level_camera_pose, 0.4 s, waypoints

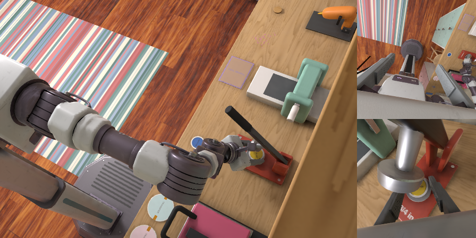R 120 1110 375, 69 70 21, 30 -1 -95, 58. L -428 592 716, 0 100 0, 88 0 -48, 104. Camera 1158, -13 90 42, 99 14 0
R530777344569570521530499405058 L393648429500600500588500452104

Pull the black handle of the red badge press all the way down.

R526770340566573518542484411068
